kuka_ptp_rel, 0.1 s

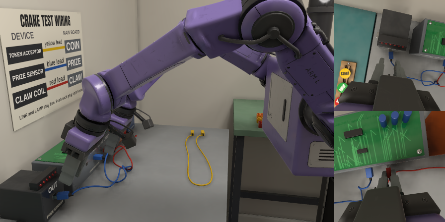R joints 124 2 42 79 -46 -60 84, 610 -33 52, 34 -4 -94, -13 -99 0, 12. L joints 142 23 21 92 -36 -42 35, 630 237 107, 42 -5 -91, -13 -99 -1, 29. Torso joints 682. Base. Camera 378 843 433, 6 -96 -28, -100 -7 0

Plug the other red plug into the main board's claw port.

R: PTP_REL {A1 -0.43, A2 -0.21, A3 0.06, A4 -0.87, A5 0.25, A6 -0.26, A7 -0.40}
R: GRIP(0.0)
L: PTP_REL {A1 -0.09, A2 -0.01, A3 0.03, A4 -0.10, A5 0.03, A6 -0.04, A7 -0.03}
